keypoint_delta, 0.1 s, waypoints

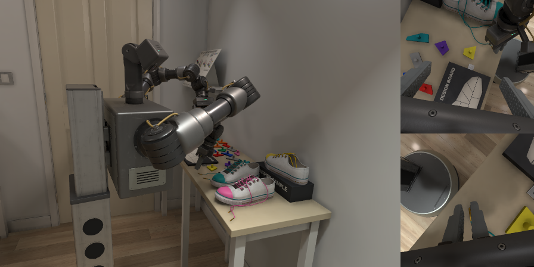R 6 466 1170, -32 94 10, 31 0 95, 12. L 49 262 1341, 24 86 -44, -89 0 -46, 110. Base. Camera 507, 1 25 97, 100 -4 0

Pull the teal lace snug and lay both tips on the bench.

R505463493491502464525503537 L500499499500501500499501502 B500500500
